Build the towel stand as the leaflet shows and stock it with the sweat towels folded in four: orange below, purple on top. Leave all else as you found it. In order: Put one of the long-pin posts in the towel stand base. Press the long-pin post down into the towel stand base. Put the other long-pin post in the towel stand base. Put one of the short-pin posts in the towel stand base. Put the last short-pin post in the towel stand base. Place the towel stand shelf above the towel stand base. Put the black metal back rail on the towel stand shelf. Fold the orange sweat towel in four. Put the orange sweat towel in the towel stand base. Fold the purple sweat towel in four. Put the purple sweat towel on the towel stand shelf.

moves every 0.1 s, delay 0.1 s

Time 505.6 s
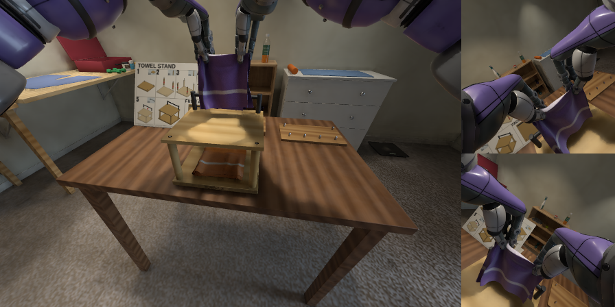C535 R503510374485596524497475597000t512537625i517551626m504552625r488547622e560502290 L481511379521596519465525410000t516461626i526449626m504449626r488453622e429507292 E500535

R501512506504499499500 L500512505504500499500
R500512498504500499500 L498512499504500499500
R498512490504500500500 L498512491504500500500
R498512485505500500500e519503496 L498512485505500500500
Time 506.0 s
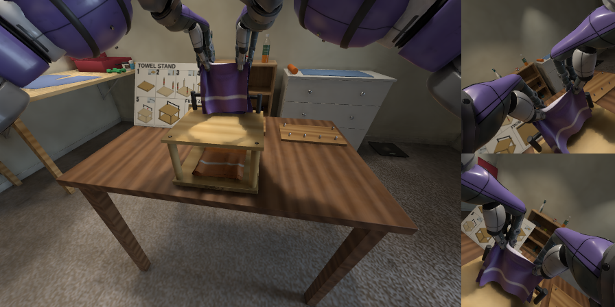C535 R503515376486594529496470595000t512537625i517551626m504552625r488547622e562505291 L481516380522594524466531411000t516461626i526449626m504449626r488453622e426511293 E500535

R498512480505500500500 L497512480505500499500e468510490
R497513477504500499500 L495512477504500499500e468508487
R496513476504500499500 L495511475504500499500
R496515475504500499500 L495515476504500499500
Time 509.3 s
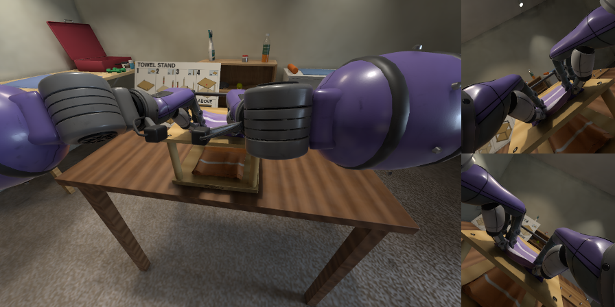C535 R499544340490583555494444583000t512537625i517551626m504552626r488547622e581517287 L477544344526583550468556424000t516461625i526449626m504449626r488453622e388533271 E500535

R500496500t503496499i503508501m500512500r499516501 L500496500t499505498i496493500m500488500r499481501
R500494500t502483499i503520500m500520500r499524500 L500495500t499519499i497481500m500483500r500477501
R500495500t501480500i502520500r500517499 L501495500t500522500i499478499m500480500r500479500
R500495499i501516499m500511500r501508499 L501495499i498483499r501489499
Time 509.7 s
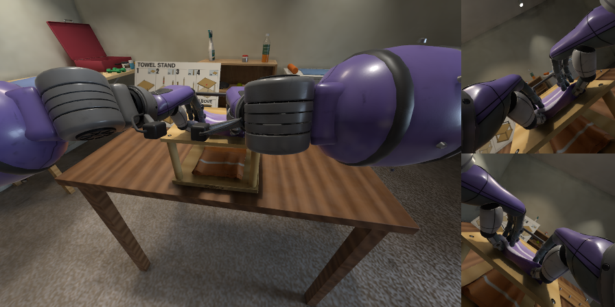C535 R499542340490583555494444583022t515529624i520564626m504567625r487566623e581516287 L477543344526583550468556424020t515471624i522437626m504435626r487433623e389533271 E500535

R500494499t500494500r501506499 L500495499t500506500i499493499
R500494498t500499500i500502500 L499494499i499499500
R500493498 L499493499t500499500
R500492498r500501500 L500492498
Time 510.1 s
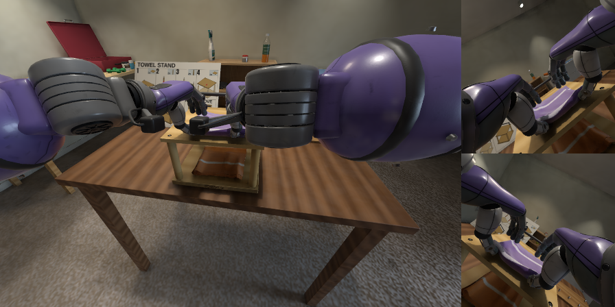C535 R499540340490583555494444583040t515519624i521574625m504574625r488574621e581515287 L477540344526583550468556424041t515481624i521426625m504425626r488426622e389532271 E500535

R500491498 L500491497499500500500e500491499
R499489498498500500500 L500489497498500500500
R499487497497500501500 L498487497498500500500m500501500
R504486495496500501500 L495486497497500501500
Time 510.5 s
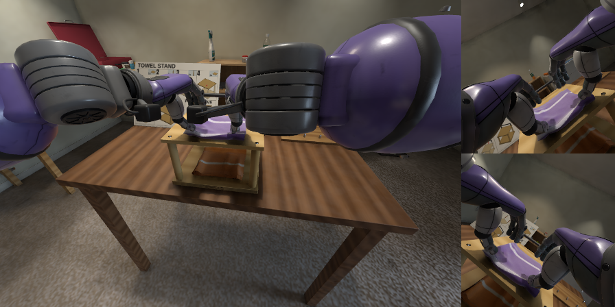C535 R499536339489584554494446584040t515519624i521574626m504574625r488575621e581513287 L477537343526583549468555423040t515480624i521426626m504425626r488426622e389530271 E500535

R510486493496501500500 L489485498495499501500
R516484490494501500500e512488489 L483483497493498501500
R519483488492501500500e515487486 L478482496492498502500
R522485487492501500500e516489485 L475485495493498503500
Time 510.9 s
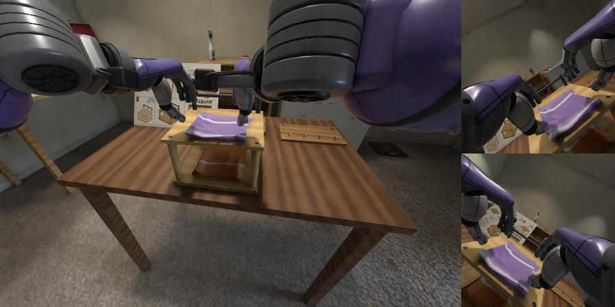C535 R504530335489588546496453588040t515519624i521574626m504574625r488575621e586509282 L470530341523588541468547417039t515480624i521426626m504426626r488426622e387524269 E500535

R524490487492502499500 L473490495493498504500
R525491486493502497500 L471491496494498504500
R526493485493502496500e514504490 L471494496495498505500
R528494485493502497500e516507489 L469494496495498505500
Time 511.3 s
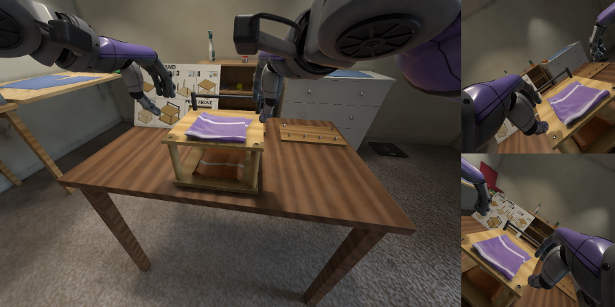C535 R515526328493593537497463593040t515519624i521574626m504574625r488575621e593507277 L458526339517593534468538413039t515480624i521426626m504426626r488426622e384522264 E500535

R529496486494502497500 L470494495495497505500
R526496486495501497500 L473495495495498505500
R521498487495501497500 L476498496496498504500
R516499491496501498500 L483500498
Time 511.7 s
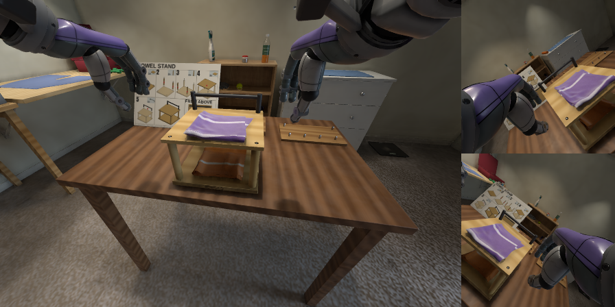C535 R525524322497595530497470595040t515519624i521574626m504574625r488575621e598509272 L447524337510595528469530410039t515480624i521426626m504426626r488426622e382521261 E500535

R511499495 L488500499498499502500
R506500498499501499500 L494500500
R502500499 L498500500
hold
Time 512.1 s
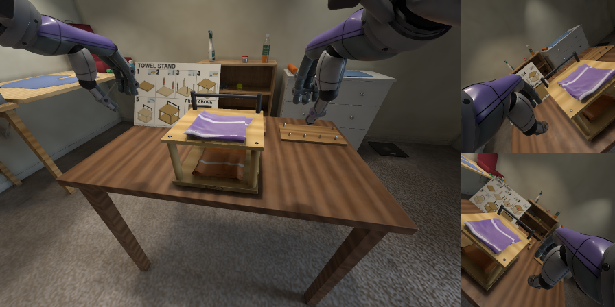C535 R529524320499596528498472596040t515519624i521574626m504574625r488575621e601509269 L442524337508596526469528409039t515480624i521426626m504426626r488426622e381521259 E500535

hold
R505500497t500498500i500503500m500503500r500503500 L495499498t500503500i500498500m500497500r500497499
R511499494t500492500i500508500m500509500r500508500 L489497495t500508500i500492500m500492500r500492499
R518498490t500487500i500513500m500514500r500513500 L483496492t500513500i500487500m500487500r500487500
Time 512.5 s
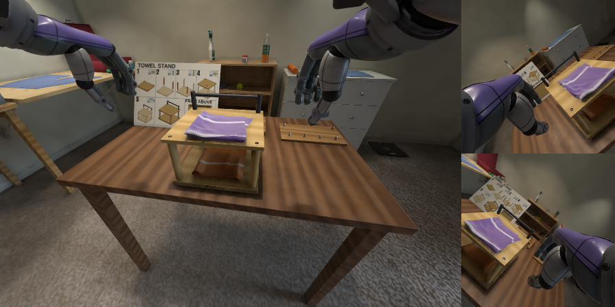C535 R531524319499596527498473596046t515517624i521577626m504577625r487578621e603509267 L440524336508596526469527409045t515483624i521423626m504423626r488422621e380521257 E500535

R521498488t500483500i500516500m500516500r500516500 L480495491t500516500i500484500m500484500r500484500
R520498489t500482500i500517500m500517500r500517500 L481496491t500518500i500483500m500483500r500485500e493500484
R518498491t501483500i500514500m500517500r500517500 L483496493t500517499i500486500m500482500r500484500e494499486
R513498493t500487499i500510499m500513500r500510500 L487497495t500513498i500490499m500486499r500486500
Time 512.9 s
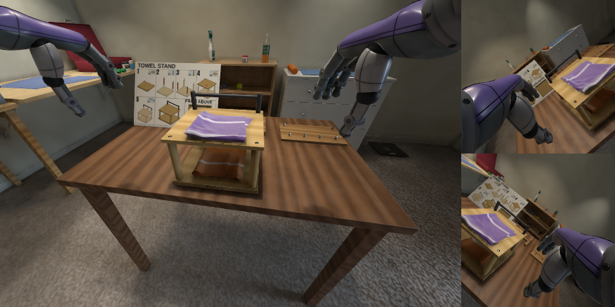C535 R539523315499596528498472596084t515498624i521596626m504596626r487597622e607511261 L433522332508596526469528409083t515502625i521404626m504404626r488405622e377521252 E500535

R508499495t500493499i500507498r500507500 L491498496i500493498
R504500498
hold
R501500500 Li500499500
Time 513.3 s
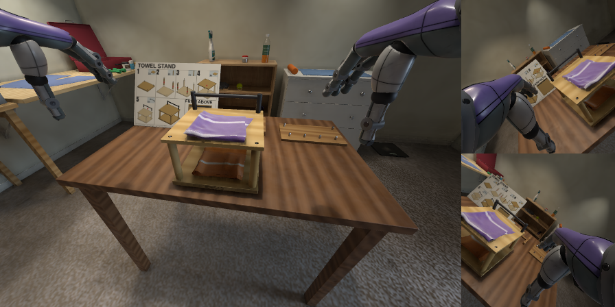C535 R542523313499596528498472596096t515488623i521603625m504606626r487607622e610513258 L430522331508596526469528409096t515511623i521395624m504394625r488393622e376522249 E500535

hold
hold
hold
hold
hold
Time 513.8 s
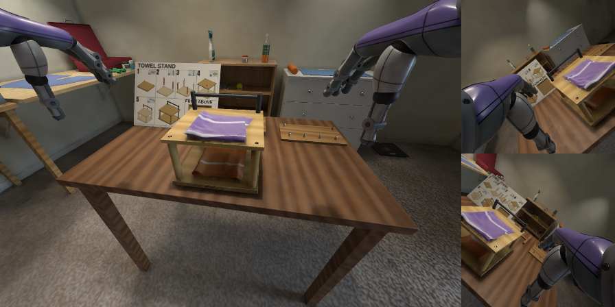C535 R542523313499596527498473596096t515488623i521602625m504606626r487607622e610513257 L430522331508596526469527409096t515512623i521394624m504394625r488393622e376522249 E500535

hold
hold
hold
hold
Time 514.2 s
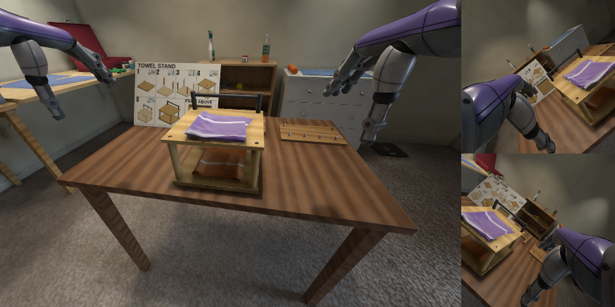C535 R542523313499596527498473596096t515488623i521602625m504606626r487607622e610513257 L430522331508596526469528409096t515512623i521394624m504394625r488393622e376522249 E500535

hold
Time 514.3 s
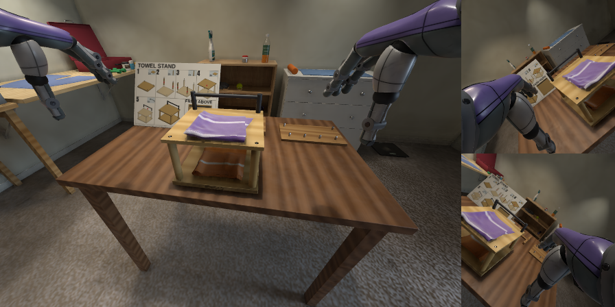C535 R542523313499596527498473596096t515488623i521602625m504606626r487607622e610513257 L430522331508596526469528409096t515512623i521394624m504394625r488393622e376522249 E500535

hold
hold
hold
hold
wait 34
done
